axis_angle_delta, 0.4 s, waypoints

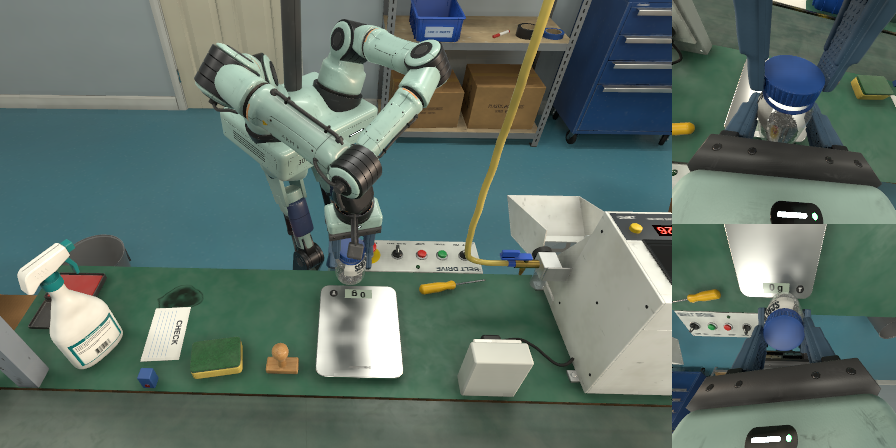R 460 -303 175, -15 15 -98, -54 -84 -4, 52. L 452 -296 116, 60 -60 -53, -71 -71 0, 63. Camera 865 -725 796, -53 50 -69, 69 73 0

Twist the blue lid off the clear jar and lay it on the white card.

right position: 0.2 -0.1 1.2; rotation: 0.14 -0.15 0.98 0.8; gripper: 4.2
left position: 0.0 0.0 0.0; rotation: 0.22 -0.76 0.62 0.1; gripper: 5.2
